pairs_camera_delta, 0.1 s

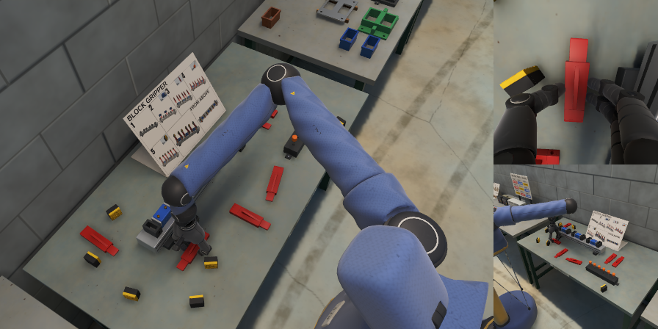R -188 290 1452, 0 59 81, -87 -41 29, 37, tips 0 -30 178, 15 29 179, -15 29 179. Base. Camera 1379, 0 -57 -82

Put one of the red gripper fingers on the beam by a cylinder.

position x=+0 y=+0 z=+0 rotation rx=+0.0 ry=+0.0 rz=+0.0 grip=-16 thumb thumb_x=+0 thumb_y=+17 thumb_z=-7 index index_x=+0 index_y=-13 index_z=-5 middle middle_x=+0 middle_y=-13 middle_z=-5
